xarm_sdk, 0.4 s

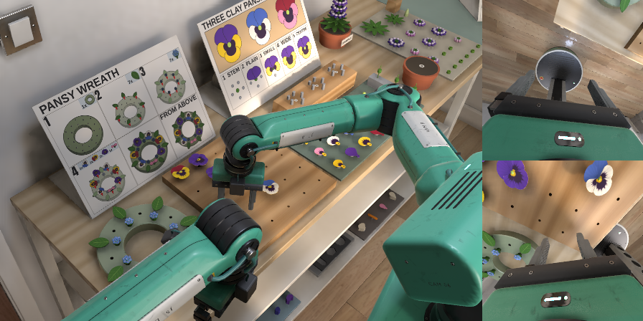R 523 -282 84, 0 1 -100, -88 -47 -1, 57. L 359 21 232, -1 0 -100, 0 -100 0, 110. Base. Camera 144 382 1019, 34 -60 -72, -85 -53 4
right.set_servo_cartesian([522.9, -281.7, 83.8, -179.6, 0.3, -62.0])
right.set_gripper_position(438)
left.set_servo_cartesian([358.7, 21.3, 231.7, -179.9, 0.5, 0.0])
left.set_gripper_position(850)
base.move(0.0, 0.0, 0.0)

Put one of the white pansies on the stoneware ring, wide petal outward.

right.set_servo_cartesian([499.8, -378.2, 72.7, -179.7, 0.0, -40.9])
left.set_servo_cartesian([358.6, 21.2, 231.8, -179.9, 0.5, 0.0])
